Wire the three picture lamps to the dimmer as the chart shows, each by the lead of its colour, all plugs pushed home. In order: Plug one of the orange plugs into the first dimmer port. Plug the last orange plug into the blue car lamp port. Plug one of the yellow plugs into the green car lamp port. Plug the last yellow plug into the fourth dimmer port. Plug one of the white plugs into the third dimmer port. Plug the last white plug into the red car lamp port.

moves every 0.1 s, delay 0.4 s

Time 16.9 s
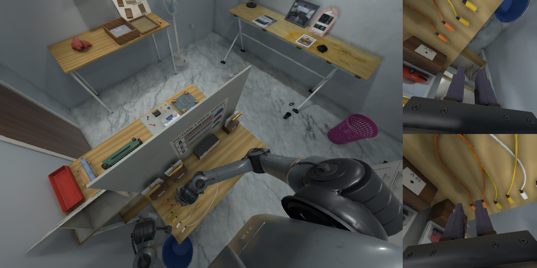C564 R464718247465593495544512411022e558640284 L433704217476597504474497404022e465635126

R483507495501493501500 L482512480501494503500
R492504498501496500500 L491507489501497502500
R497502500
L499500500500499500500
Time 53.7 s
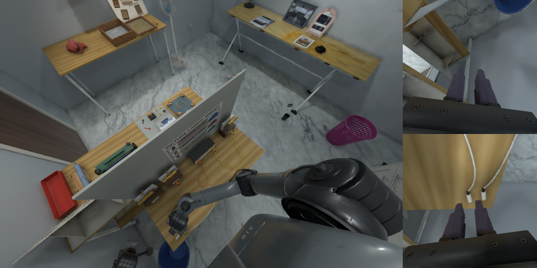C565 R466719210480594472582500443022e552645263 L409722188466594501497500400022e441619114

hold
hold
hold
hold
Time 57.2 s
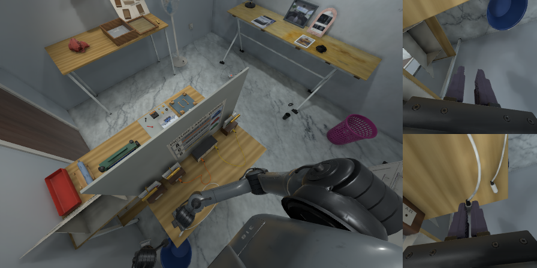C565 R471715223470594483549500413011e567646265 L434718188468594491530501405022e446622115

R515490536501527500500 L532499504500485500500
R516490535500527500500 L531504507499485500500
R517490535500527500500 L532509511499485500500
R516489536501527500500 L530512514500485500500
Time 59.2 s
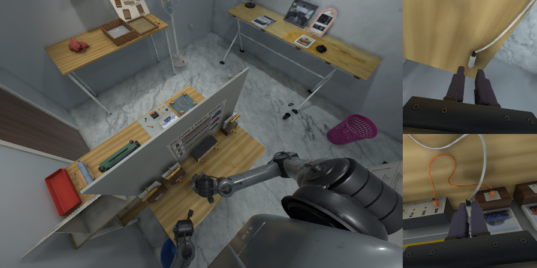C565 R493699272476594525428500431011e593638280 L472731201481594472582499443022e459641141

L502507499
hold
hold
hold
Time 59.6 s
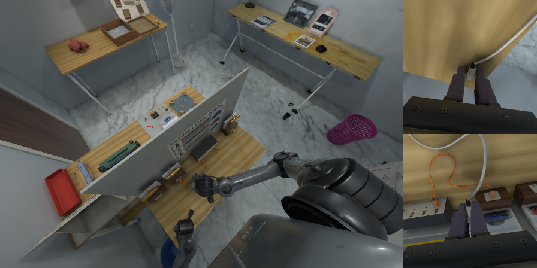C565 R493699271476594525428500431011e593638280 L473738200481594472581500442022e463642142

L500500500500500500478
hold
hold
hold
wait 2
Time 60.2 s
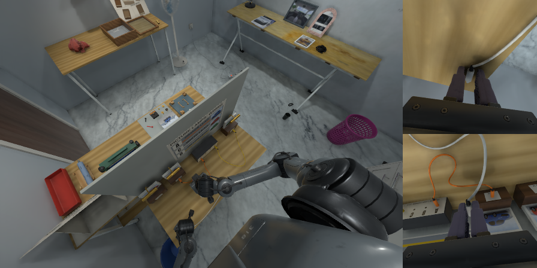C564 R493699271476594525428500431011e593638280 L473738200481594472581500442022e464642142

R500501501 L500498500
R502502505 L500485500
R504504508 L499470500
R506507511500501500500 L494459504500502500500
R507508514 L490454508500505500500e465490498
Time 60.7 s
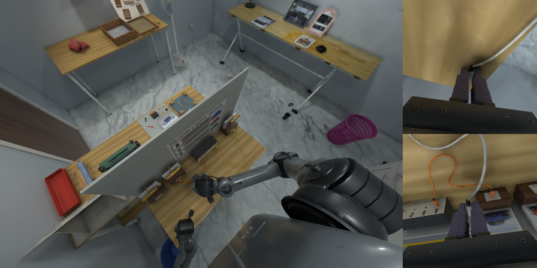C564 R493699272476594525428500431011e593638280 L473738200481594472581500442011e463642142

R508508517 L487462511499514500500e468490501
R510509517 L485474512499523500500
R513510519e513498489 L483480514499527500500
R513511522e512498489 L481483515500527500500
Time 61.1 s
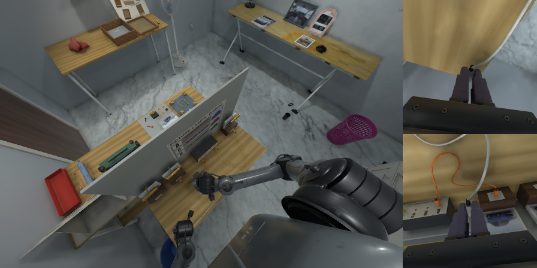C565 R495701276476594525428500431011e597638275 L471724202480594474580500440011e451639140

R513511523e510498486 L480487517500527500500
R513511520e508499487 L480491518500527500500
R514512519e507499491 L480495519500527500500
R513512520 L480498518500527500500
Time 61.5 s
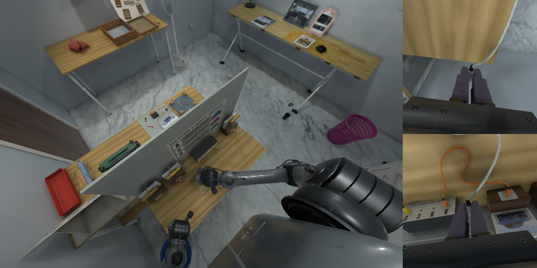C565 R500706284476594525428500431011e603638269 L464712207472594481555500416011e439634141

R512512520 L480502517500527500500
R511513521 L480505517500527500500
R511512520 L480510519501527500500
R510510518 L480514520501527500500
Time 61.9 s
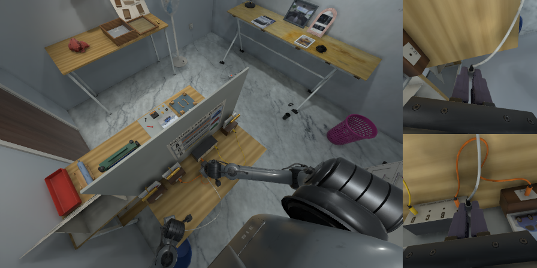C564 R506711293476594525428500431011e606637264 L455708215467594494515499401011e434632141

R509509515 L481513521500527500500
R507507513 L483512521500527499500
R506505512 L485512518500525499500e492497506
R506504510 L487512515500522500500
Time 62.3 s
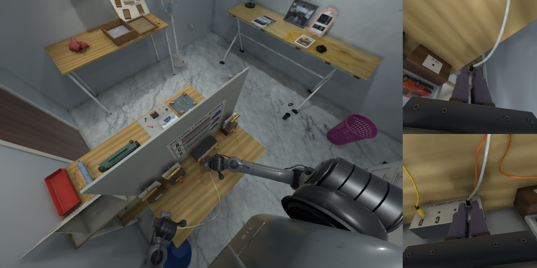C565 R511716302476594525428500431011e606637264 L446712224467594509473500404011e433630139

R505503507 L489508511500517500500
R504502505 L495506506500511500500
R502502503 L498503502500505500500
hold
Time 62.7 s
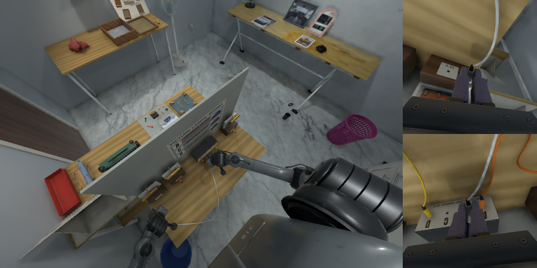C565 R514720308476594525427500431011e606637264 L438718232473594520438499422011e430629142

hold
L500500500
R501500501 L501501501
R508505507 L506506506
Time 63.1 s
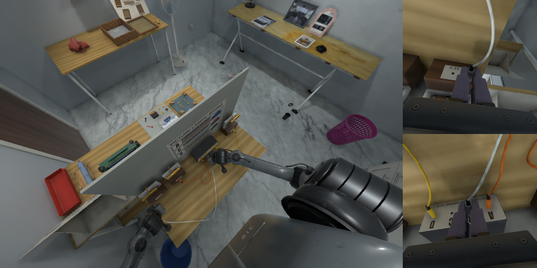C564 R515720310476594525427500431011e606637265 L436720235477594524427499431011e428629143

R516510515 L511512512501500500500
R519512519 L513515516
R517513519 L511515515
R509512515 L504513511
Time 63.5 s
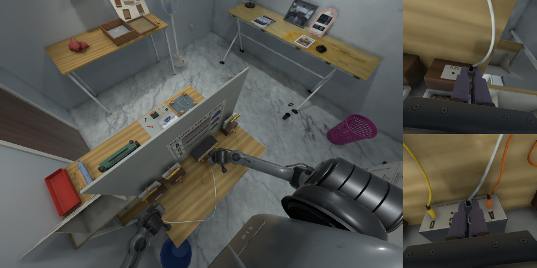C565 R516721311476594525427500431011e607637265 L437721235477594524427499431011e429630144

R501510512 L498509508
R496506508 L495504506
R495501506 L495501505
R496500505 L495500505
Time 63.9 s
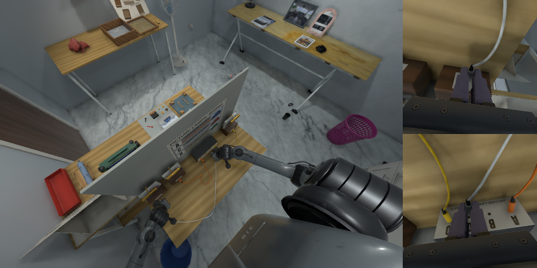C564 R523727319476594525428500431011e607636267 L441727242477594525427500431011e432634151

R496500505 L495500505
R495500506 L495500505
R494500506501500500500 L495500506
R494499508 L493499507
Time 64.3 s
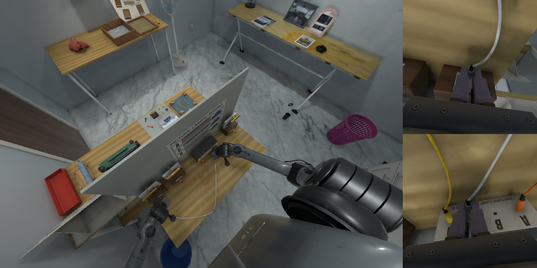C565 R521729322476594525427500431011e604637269 L439729244477594525427500431011e433634153

R492499510 L491499509
R491498511 L490499511
R490496512 L489498511
R491496510501500501500 L491498509
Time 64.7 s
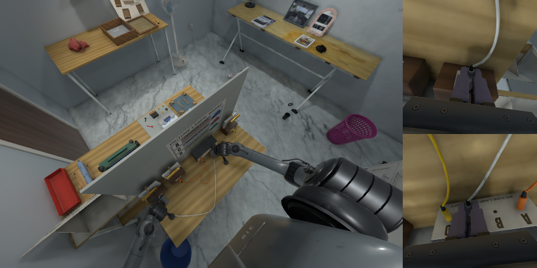C565 R520729324477594525428500431011e602638270 L438728245477594524427500431011e433635154

hold
hold
R497498504 L496500503e495497500
R501500499 L499501498
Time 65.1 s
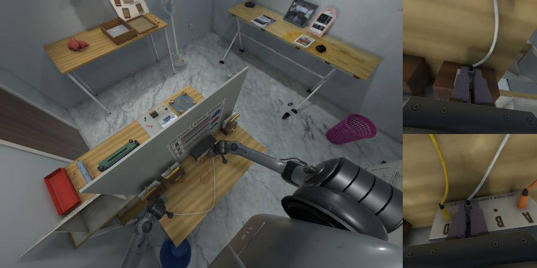C565 R519729325478595524428500431011e600638271 L437728247478595523427500432011e433635156

R502500498 L500501497
R502500498 L500501497
hold
hold
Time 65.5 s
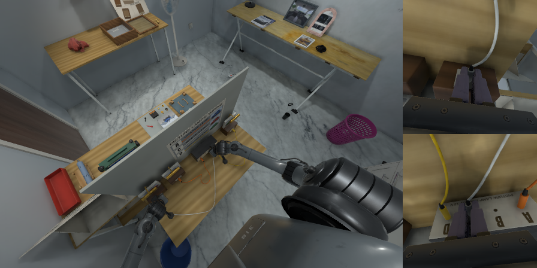C565 R519729324476594525428500431011e602638270 L437729246477594525427500431011e432634155

R501499499500500499515 L500501498500500500515
R500499500 L499501500
hold
L500501500
hold
R502498499 L502498499
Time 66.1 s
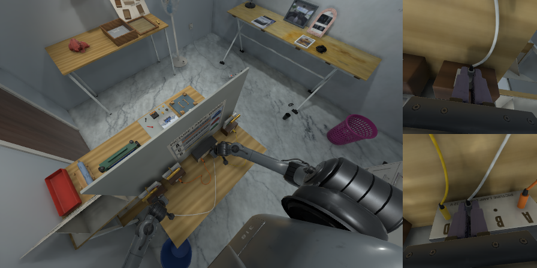C564 R519729324476594525428501431011e602638270 L437729246477594526427501432011e432634154

R505489496 L504489495
R507478493 L506480492
R510475490e519491495 L509475490
R513474488 L511473487
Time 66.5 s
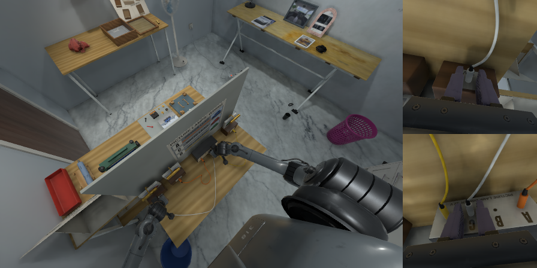C564 R519729324476594525428501431026e602638270 L437729246477594525427501431026e432634154

R518474482 L518473479
R524474475 L524473473
R525476473 L527475472
R522479477 L525478475e488487489
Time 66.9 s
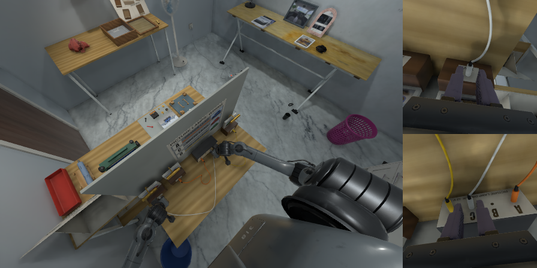C564 R523719321476594525428501431026e610634267 L441720242477594525427501431026e431632147

R516485483 L517484482e487489496
R510491488 L510490488e491492499
R505496494 L505495494e497496500
Le500499500
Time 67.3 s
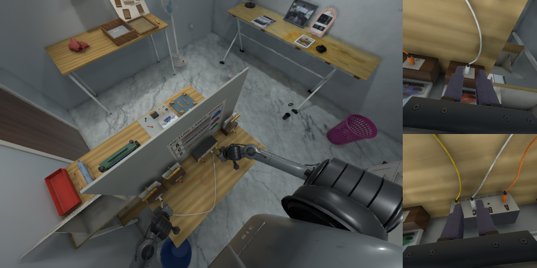C565 R533708310477594525428501431026e623626261 L451708231477594525427501431026e427626139

hold
hold
hold
hold
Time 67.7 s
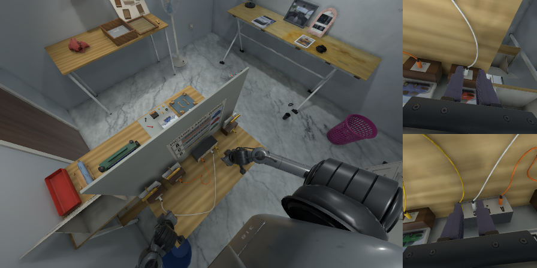C565 R537704306477594525428501431026e627623259 L455704227477594525427501431026e424624138

hold
L501500501
hold
hold
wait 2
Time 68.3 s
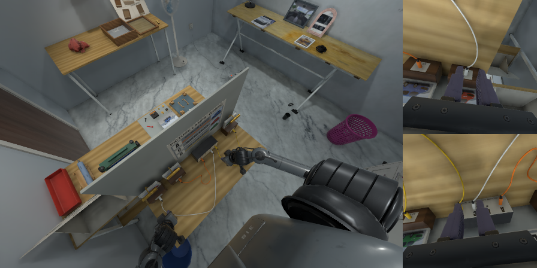C564 R537704306477594525428501431026e627623259 L455704227477594525427501431026e425624139

hold
hold
hold
hold
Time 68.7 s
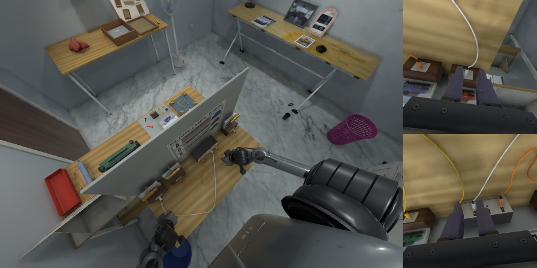C565 R537704306477594525428501431026e627623259 L455704227477594525427501431026e425624139

hold
hold
hold
hold
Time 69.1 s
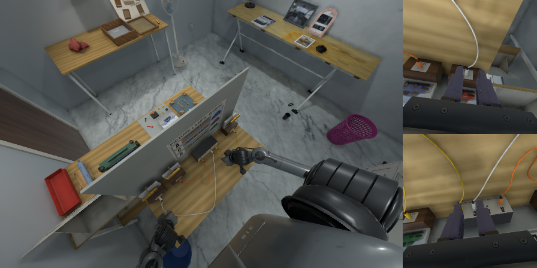C564 R537704306477594525428501431026e627623259 L455704227477594525427501431026e425624139

done
